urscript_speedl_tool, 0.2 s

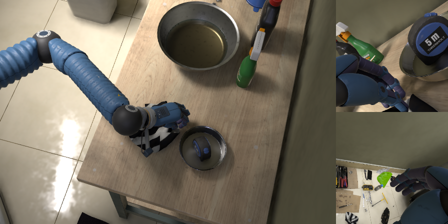R -549 1001 -226, 0 100 0, 47 0 -88, 116, tips 15 -27 139, 23 111 142, 6 111 142, -11 111 137. L 76 1207 496, 27 95 14, -86 31 -42, 7, tips 15 -30 144, 23 -53 143, 6 -53 142, -10 -54 137. Camera 2107, 4 91 41, 100 -4 0

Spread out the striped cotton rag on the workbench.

speedl(in_tool([0.000, 0.000, 0.000, 0.00, 0.00, 0.00]), a=5) # right
rq_move(0) # right
set_thumb([0.000, 0.000, 0.000]) # right
set_index([0.000, 0.000, 0.000]) # right
set_middle([0.000, 0.000, 0.000]) # right
set_ring([0.000, 0.000, 0.000]) # right
speedl(in_tool([-0.008, -0.059, 0.017, 0.00, 0.00, 0.00]), a=5) # left
rq_move(237) # left
set_thumb([0.000, 0.000, 0.000]) # left
set_index([0.000, 0.000, 0.000]) # left
set_middle([0.000, 0.000, 0.000]) # left
set_ring([0.000, 0.000, 0.000]) # left
